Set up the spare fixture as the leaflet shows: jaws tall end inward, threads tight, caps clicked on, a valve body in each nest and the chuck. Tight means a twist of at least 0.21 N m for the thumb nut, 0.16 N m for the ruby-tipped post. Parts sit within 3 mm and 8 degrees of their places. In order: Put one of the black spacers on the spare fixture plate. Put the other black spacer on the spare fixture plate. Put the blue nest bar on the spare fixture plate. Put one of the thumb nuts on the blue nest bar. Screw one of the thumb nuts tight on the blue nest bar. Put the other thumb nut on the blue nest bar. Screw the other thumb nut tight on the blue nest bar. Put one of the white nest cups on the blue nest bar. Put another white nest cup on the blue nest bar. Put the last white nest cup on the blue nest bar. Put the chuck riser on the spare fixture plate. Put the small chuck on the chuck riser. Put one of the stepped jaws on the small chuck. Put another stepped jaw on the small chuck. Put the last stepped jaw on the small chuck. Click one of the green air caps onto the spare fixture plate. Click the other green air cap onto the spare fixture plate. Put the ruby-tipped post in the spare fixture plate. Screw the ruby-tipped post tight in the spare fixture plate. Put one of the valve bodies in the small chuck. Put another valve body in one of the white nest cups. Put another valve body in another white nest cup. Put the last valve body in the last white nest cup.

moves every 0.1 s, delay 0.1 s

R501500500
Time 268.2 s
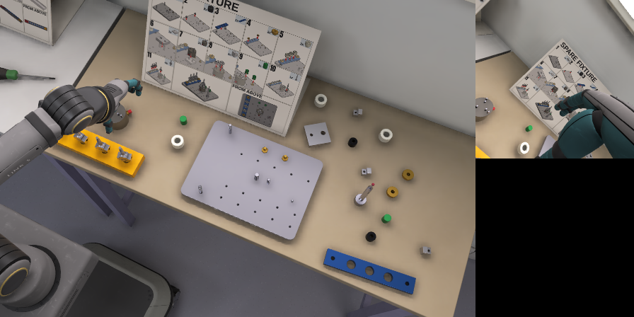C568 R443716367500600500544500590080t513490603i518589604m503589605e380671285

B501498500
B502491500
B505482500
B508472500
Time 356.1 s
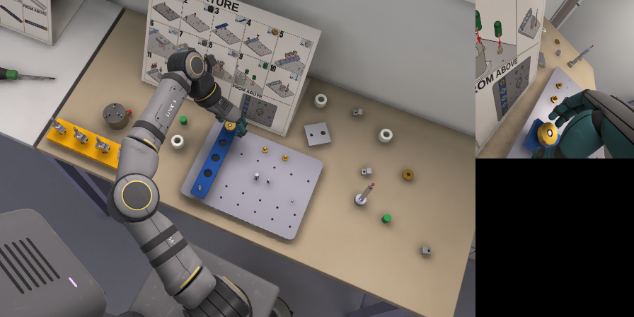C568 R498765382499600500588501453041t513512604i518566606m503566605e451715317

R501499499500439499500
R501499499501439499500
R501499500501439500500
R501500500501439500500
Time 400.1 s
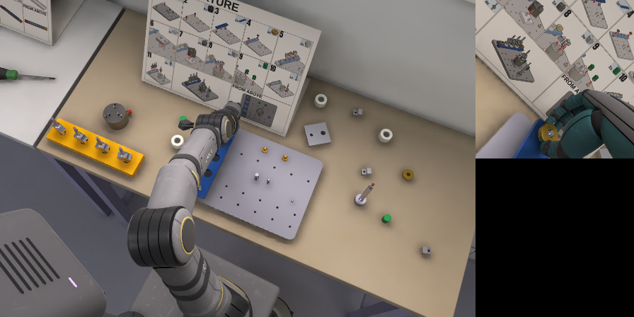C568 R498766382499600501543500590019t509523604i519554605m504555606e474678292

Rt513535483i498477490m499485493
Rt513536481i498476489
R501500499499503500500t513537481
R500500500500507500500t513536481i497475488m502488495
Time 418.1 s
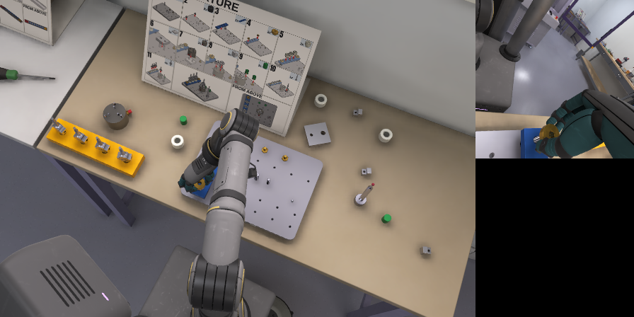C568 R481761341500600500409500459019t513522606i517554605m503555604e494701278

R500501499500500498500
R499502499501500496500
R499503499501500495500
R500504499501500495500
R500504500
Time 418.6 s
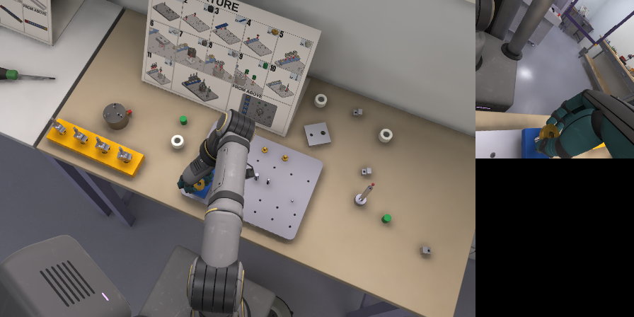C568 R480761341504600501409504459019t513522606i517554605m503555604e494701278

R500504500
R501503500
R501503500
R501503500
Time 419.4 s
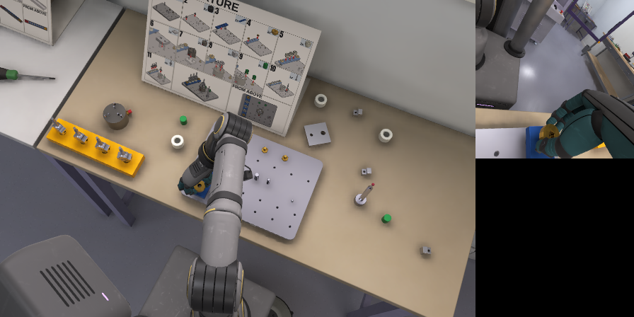C568 R480764341506600501409506459019t513522606i517554605m503554604e493701278

R501504500
R501503500
R501503500
hold
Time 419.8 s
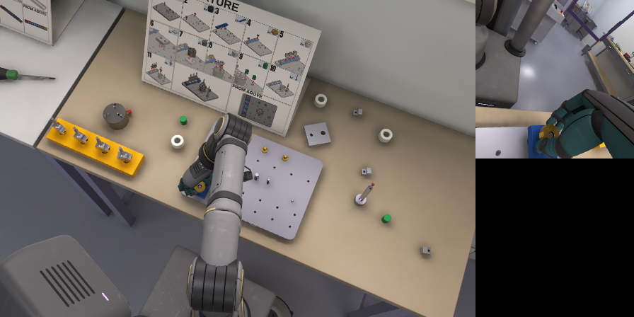C568 R480765341506600501409506459019t513522606i517554605m503555604e493701278

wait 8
R501501500500501500500
R500501500499505500500e506500497
R500501500499510500500
R500501500499517500500
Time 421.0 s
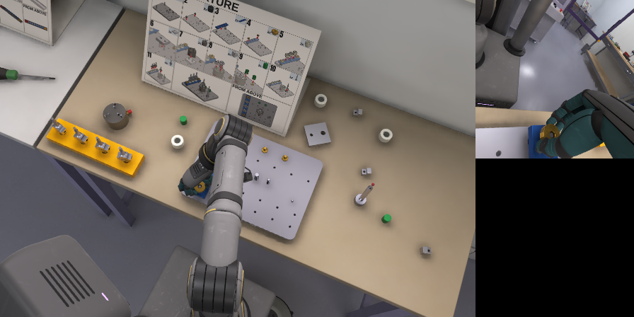C568 R480766341506600501408506461019t513522606i517554605m503554604e494701278

R500501501500523500500
R500501501500526500500
R500501501500526500500
R500501501500525501500
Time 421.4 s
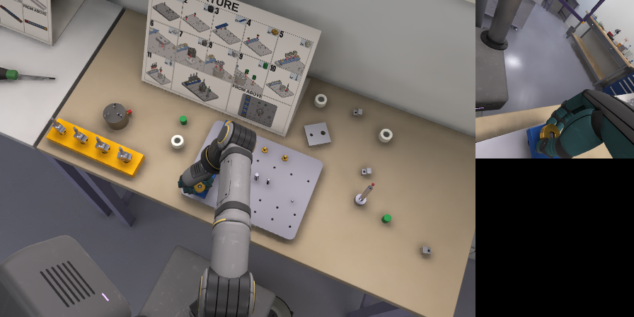C568 R480766341507600499401507487019t512522606i517553604m503555604e499701272

R500501501500525501500
R500501501500525500500
R500501501500526500500
R500501501500526500500
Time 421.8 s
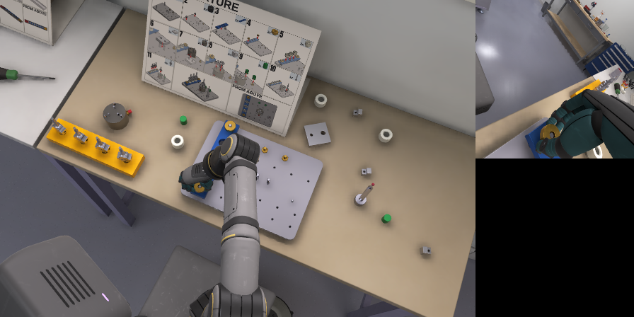C568 R480766341506600497401506511019t512522606i517553604m503554604e502702267

R500501501500526500500
R500501501500525500500
R501501502500526500500
R501501502500526500500
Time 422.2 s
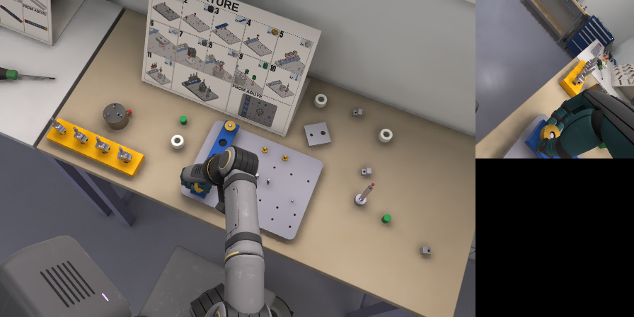C568 R480766341505600496408506538019t512522606i517553604m503554604e505703260

R501501502500526500500
R501501501501525500500
R501501501501525500500
R501501501500526500500
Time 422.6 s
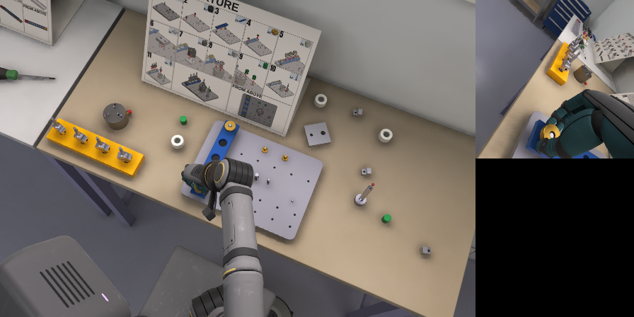C568 R479766341504600495422506563019t512522606i517553604m503554604e505704254

R501501502500526500500
R501500502500526500500
R501500501500526500500
R501500501500525500500e490504487
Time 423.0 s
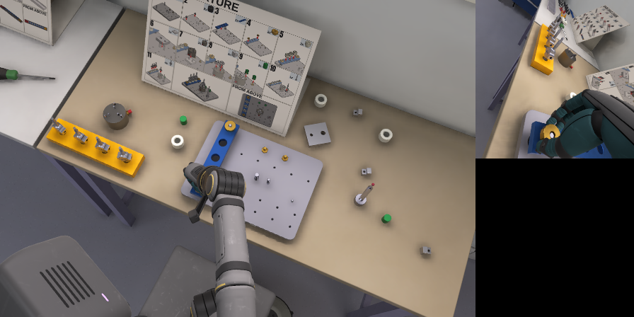C568 R479766342502600494443506582019t512522606i517553604m503554604e503706248

R502501501500525500500
R502501501500525500500
R502501502500526500500
R501501501500526500500
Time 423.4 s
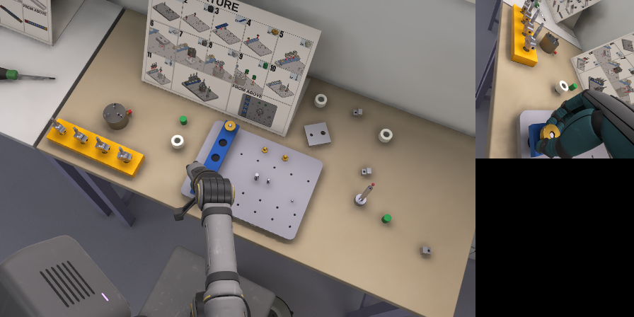C568 R479766342500600493469506595019t512522606i517553604m503555604e499707244

R501501501500525500500
R502501501500525500500
R502501501500525500500e488502497
R502500501500525500500e494501499
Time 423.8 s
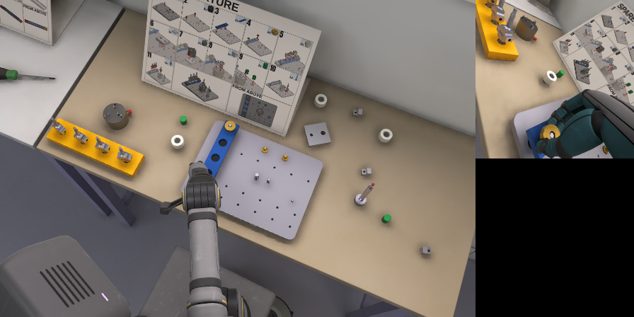C568 R479766342498600494497506600019t512522606i517553604m503555604e493708242

R502500501500525500500
R502500500500526500500e496499502
R502500500500526500500
R502500500500526500500
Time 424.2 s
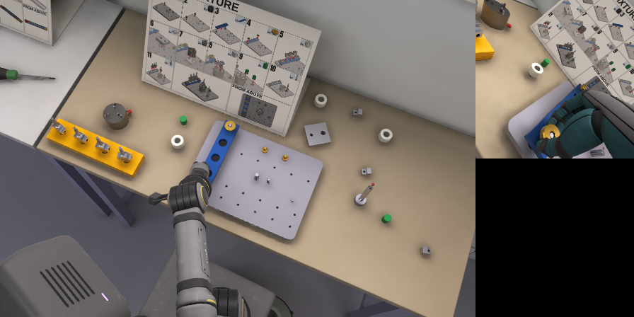C568 R479766342496600494525506597019t513522606i517553604m503555604e490708242

R502500501500525500500
R502500501500525500500
R502500501500525500500
R502500500500525500500
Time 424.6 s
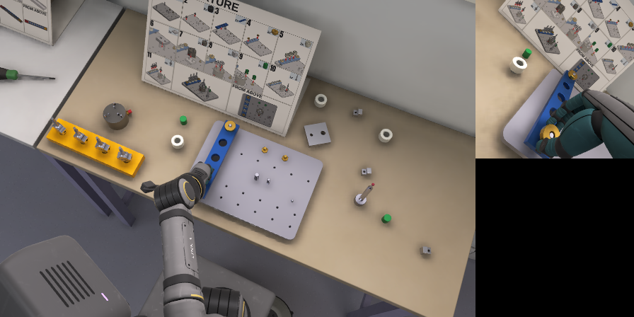C568 R480766343495600496551506586019t513522606i517553604m503555604e486707244

R502500500500525500500
R502500500500525500500
R502500500500525500500
R502500500500525500500e495494517
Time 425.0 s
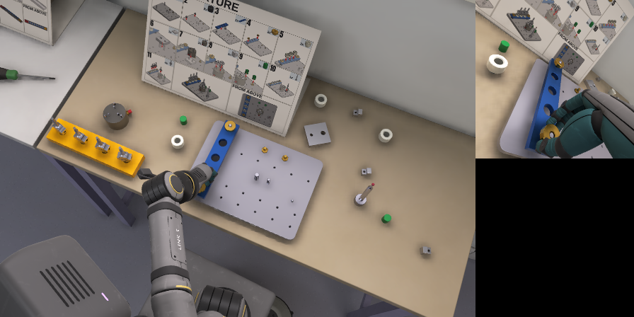C568 R480766343494600497573506568019t513522606i517553604m503555604e482706247

R502500500500525500500
R502500500500526500500
R502501500500526500500
R502500500500525500500
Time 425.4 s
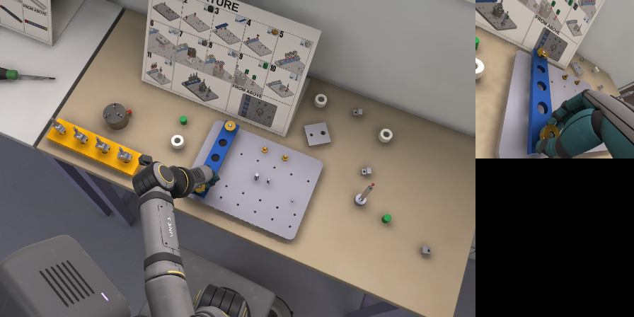C568 R480766343494600499589506545019t513522606i517553604m503555604e480704253

R502500500500525500500
R502500499500525500500
R502500499500525500500
R502500499500525500500
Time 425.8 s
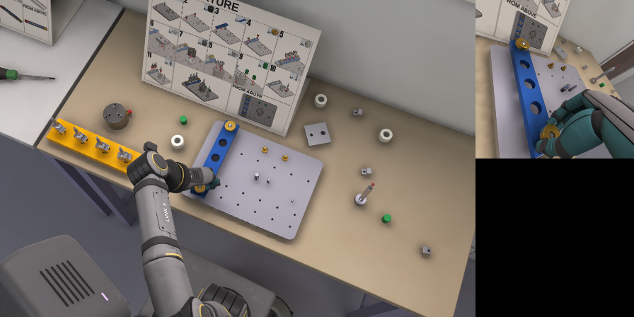C568 R481766343494600501598506518019t513522606i517553604m503555604e480703260

R502500499500525500500
R502500499500525500500
R502500499500525500500
R502500499500525500500
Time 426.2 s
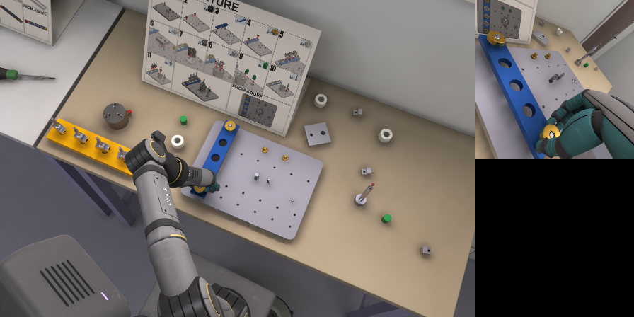C568 R481766343494600503599506490019t513522606i517553604m503555604e483702268

R502500499499525500500
R502500499499525501500
R501500499500525501500
R501500499500522500500
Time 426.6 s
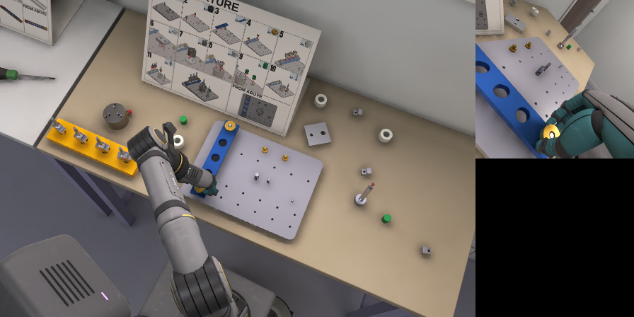C568 R481766343495600504592506462019t513522606i517553604m503554604e488701276

R501500499500518500500
R501500500500512500500
hold
hold
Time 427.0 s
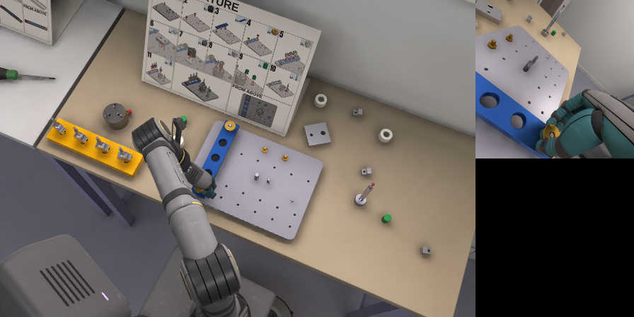C568 R481766342496600505583506445019t513522606i517553604m503554604e491702282

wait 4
R501501500
hold
hold
hold
Rt499503499i500501500m500501500
R500500500499499500500t500501500i500500501m500499500
R499499500497493498500t500499500i500501500m500501500
R497498499495484496500t500499500i500501500m500501500
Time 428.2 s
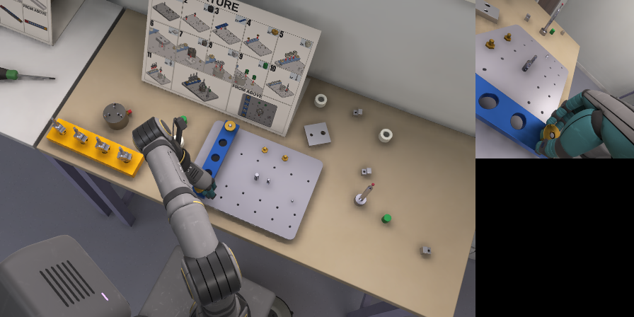C568 R481766342496600505583506445022t513520606i517555605m503556604e492702282

R497498499496468496500t500498500i500502500m500502500
R498498499498454497500t500497500i500502500m500503500
R499498499499444498500t500492499i500509500m500508500
R500499499500440499500t500491498i500514499m500511500
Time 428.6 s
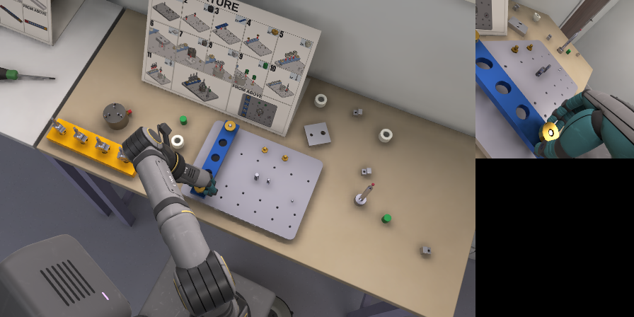C568 R480766342499600500597501477028t513518606i517558605m503558605e489701278

R501499500500438499500t500494499i501512500m500508501
R502499500500438500500t500498499i501504500m500503500
R502498500500438500500i500498501e508515442
R502498500501438500500t500501500i500496500m500499500e528512453
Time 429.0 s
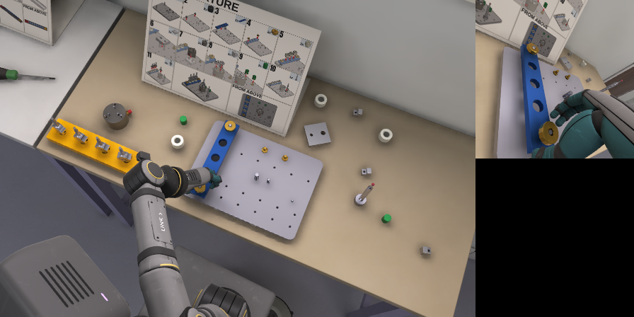C568 R480766342500600499586500552044t513511604i518569605m503567605e480705251

R501499501501438500500e543510463
R501500501500438500500
R501500501500438500500
R501500500500439500500
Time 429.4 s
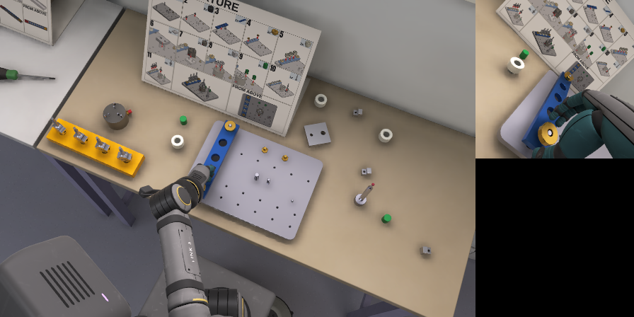C568 R480765342500600500540500591042t513512605i518566605m503566605e490707242

R502499500500439500500
R502500501500439500500
R502500501500438500500
R501501501500438500500
